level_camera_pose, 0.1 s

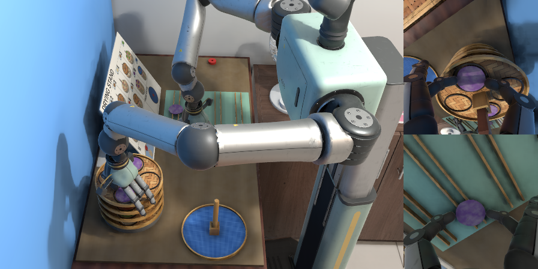R 12 1309 1293, 6 100 7, 83 -1 -55, 56, tips 0 -38 135, 23 103 129, 0 36 136, -23 103 129. L -193 1171 925, 3 100 6, -84 0 54, 46, tips 0 33 131, 23 -83 143, 0 -30 132, -23 -82 143. Camera 1332, 2 71 71, 100 -2 0
R503827573506600507583499445056t500500500i500500500m500500500r500500500 L452793481503600506416500554046t500500500i500500500m500500500r500500500

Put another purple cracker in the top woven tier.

R503828573506600507583499445049t500504499i500497502m500495499r500495504 L452792481504600506416500554048t500501501m500499501r500499500
